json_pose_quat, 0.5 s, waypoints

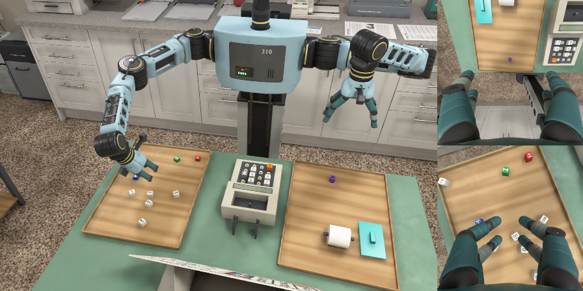R 505 -299 97, -43 14 -89, 31 95 0, 27, tips 19 -22 131, 19 22 131, -19 22 131, -19 -22 131. L 357 313 300, 0 0 -100, 0 -100 0, 112, tips 19 66 131, 19 -66 131, -19 -66 131, -19 66 131. Base. Camera 1225 159 909, -73 -20 -66, -24 97 -4
{"right": {"position": [0.505, -0.299, 0.097], "rotation": [0.229, -0.153, -0.961, -0.039], "gripper": 0.027, "thumb": [0.019, -0.022, 0.131], "index": [0.019, 0.022, 0.131], "middle": [-0.019, 0.022, 0.131], "ring": [-0.019, -0.022, 0.131]}, "left": {"position": [0.357, 0.313, 0.300], "rotation": [0.001, 1.000, 0.000, -0.001], "gripper": 0.112, "thumb": [0.019, 0.066, 0.131], "index": [0.019, -0.066, 0.131], "middle": [-0.019, -0.066, 0.131], "ring": [-0.019, 0.066, 0.131]}, "base": [0.000, 0.000, 0.000]}

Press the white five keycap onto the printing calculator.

{"right": {"position": [0.526, -0.340, 0.072], "rotation": [0.215, -0.349, -0.909, -0.083], "ring": [-0.019, -0.022, 0.130]}}
